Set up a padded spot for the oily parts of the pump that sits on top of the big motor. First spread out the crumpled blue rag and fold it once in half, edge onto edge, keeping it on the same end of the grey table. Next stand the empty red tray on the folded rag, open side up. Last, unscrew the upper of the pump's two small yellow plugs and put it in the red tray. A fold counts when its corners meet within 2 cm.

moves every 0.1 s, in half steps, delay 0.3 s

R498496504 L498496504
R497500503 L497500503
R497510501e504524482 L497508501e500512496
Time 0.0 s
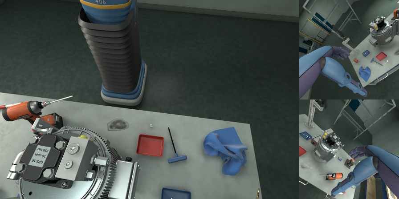C562 R424539339500600500487500401116t515473639i523611642m506611642r489611637e320528413 L561525350500600500513500599116t515527639i523389642m506389642r489389637e610538466

R498522499e504544473 L497518501e499522493
R496534498e505558469 L496530498e500534491
R496536498e504560471 L496536498e500544491
R497544501e503566470 L497544501e502552490
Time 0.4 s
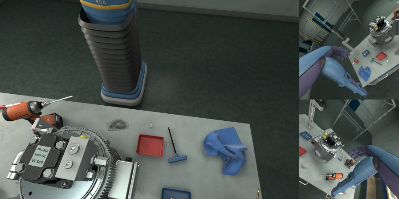C562 R424541339500600500487500401116t515473639i523611642m506611642r489611637e320530412 L561527350500600500513500599116t515527639i523389642m506389642r489389637e610538466

R498552504502500501500e501570470 L499552502500500500500e505558489
R498550504e502566472 L498548504e505556489
R499544502e503560475 L497542503e501550487
R498538504e504556478 L497538503501500498500e500548487
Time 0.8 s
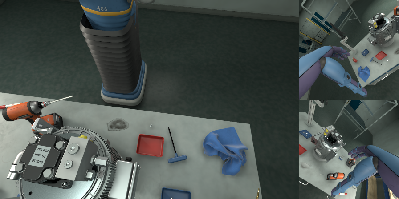C562 R423551338500600500487500401116t515473639i523611642m506611642r489611637e319543406 L561537348500600501513499599116t515527639i523389642m506389642r489389637e610547465

R497540503501500498500e504558478 L497538503e500550487
R497542501e504560478 L497540503e500552487
R497542501e505560476 L497540501e501554487
R498540504e506556477 L499538502502500501500e502552486
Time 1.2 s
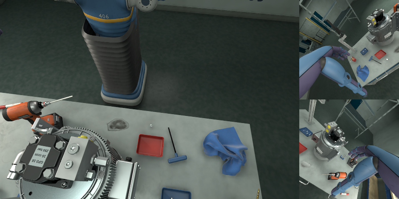C562 R424561338500600501487501401116t515473639i523611642m506611642r489611637e319556402 L561547348500600501513499599116t515527639i523389642m506389642r489389637e611558463

R498538504e506554478 L498536504e501550487
R498538504e506554478 L497538503e501552487
R497538503e506556477 L497536503e501552487
R497536501e508554477 L497534501e500550487
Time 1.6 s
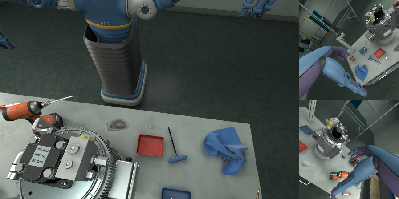C562 R423571338500600502487502401116t515473639i523611642m506611642r489611637e319568398 L561556348500600502513498599116t515527639i523389642m506389642r489389637e611569461

R499536502e508554477 L498536504e501552487
R498538504e506556477 L498540504e501554487
R498538504e506558477 L498538504e501554487
R497536503e508556477 L498534504e500552487
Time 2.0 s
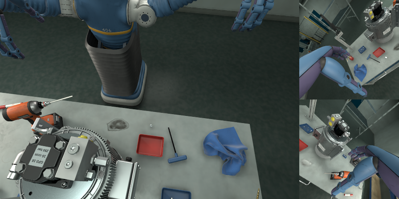C562 R423580338500600501487502401116t515473639i523611642m506611642r489611637e319579394 L561565347500600502513498599116t515527639i523389642m506389642r489388637e611580459

R497536503e508556477 L498534504e500554487
R497536505e508556477 L497534505e500554487
R499534506e508556477 L497536505e500556487
R499534506e509558476 L497534505e500556487
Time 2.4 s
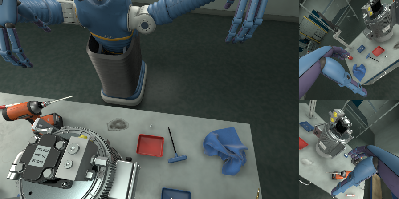C562 R423589338500600501487501401116t515473639i523611642m506611642r489611637e319591390 L561574348500600502513498599116t515527639i523389642m506389642r489388637e611591458

R499532506e511556476 L498530508498500499500e499554488
R498524508499500502500e514552480 L498522510e496548489
R498510510497500501500e512538483 L498512510e495534491
R498500510e509522489 L498502510e498518495
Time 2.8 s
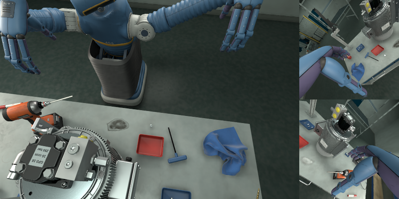C562 R424597338501600501487501401116t515473639i523611642m506611642r489611637e320602386 L561582348500600501513499599116t515527639i523389642m506389642r489388637e611603456

R498494508 L498492510498500499500e500504500
R497498505
L498502499
R497504497
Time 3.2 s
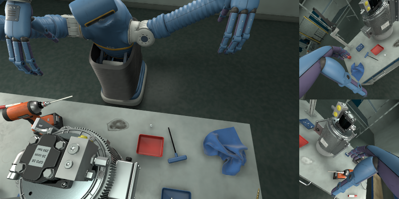C562 R424599339500600500487500401116t515473639i523611642m506611642r489611637e322609384 L561585350500600500513500599116t515527639i523389642m506389642r489388637e610610455

hold
R499498502 L500500500t500499501i500502500m500502500r500502500
L508516497500494500500t500496502i500505500m500505500r500505500
L518538490500488500500t500493502i500508500m500508500r500508500
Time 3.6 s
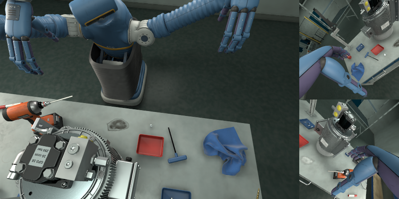C562 R424599339500600500487500401116t515473639i523611642m506611642r489611637e322609383 L561585350500600500513500599116t515527639i523389642m506389642r489388637e610610455

L528562482500480500500t500490502i500510500m500510500r500510500
L537578477502476501500t500489501i500510500m500511500r500510500
L542588475502474501500t500491503i500510500m500511500r500511500
L543592474500472500500t500489501i500510500m500510500r500510500
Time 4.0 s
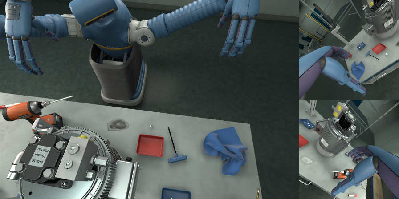C562 R424599340500600500487500401116t515473639i523611642m506611642r489611637e322609383 L563589349500600500509500600114t515523640i523394642m506394642r489394637e612612455

R497498503 L543592474500470500500t500489500i500511500m500510500r500511500
L545592474500470500500t500491498i500511500m500510500r500510500
L545592474501470498500t500499499i500511500m500511500r500511500
L544594472501472498500t500499497i500510500m500511500r500510500
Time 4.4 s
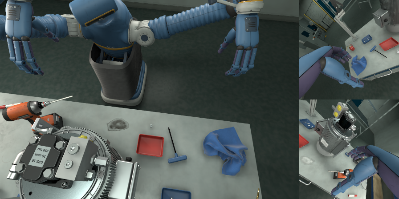C562 R424599340500600500487500401116t515473639i523611642m506611642r489611637e322609383 L573610342499600501486499599082t515507644i523410642m506410642r490409637e618624455

L543594474501472498500t500495499i500505500m500505500r500505500
L545594474500470500500t500492501i500504500m500504500r500504500
L545592474500470500500t500490501
L546592473501472498500t500498501i500502500
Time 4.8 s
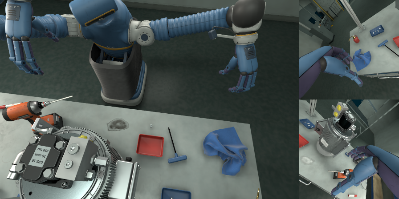C562 R424599340500600500487500401116t515473639i523611642m506611642r489611637e322609383 L583631335499600501465499594065t515504642i523424642m506424642r490423637e623638452

L546592473503472499500t500485502i499509498m500505499e512582468
L545594474503470499500t500498500i500499500m500499500
L545594474501470498500t500496500i500501500m500501500
L543592474501472498500t500503499i501495501m500498500e499610455
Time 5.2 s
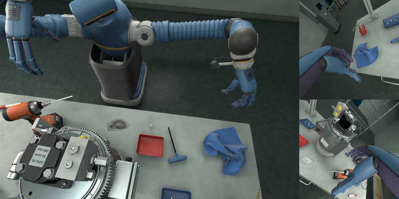C562 R424599340500600500487500401116t515473639i523611642m506611642r489611637e322609383 L593651329498600501446498584054t515495644i523427642m506426642r490425637e627654447

L542590475501474498500m500499500e495590467
L540580479501474498500e496564485
L533558486501480498500e496538489
L521542492501486498500
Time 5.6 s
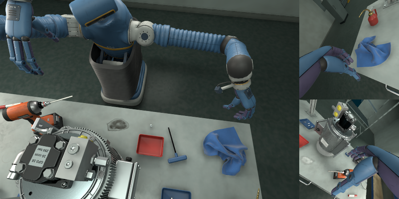C562 R424599339500600500487500401116t515473639i523611642m506611642r489611637e322609383 L602672322497600502429497571048t515490644i523427642m506427642r490425637e628677438

L510526493
L503502499500498500500
hold
L498496504
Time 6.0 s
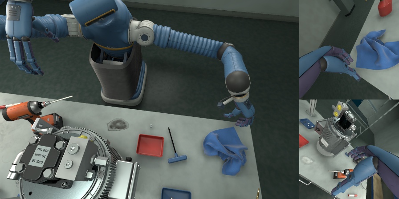C562 R424600339500600500487500401116t515473639i523611642m506611642r489611637e322610383 L608685318497600502421497561050t515491644i523426642m506426642r490425637e627688435

hold
hold
hold
hold
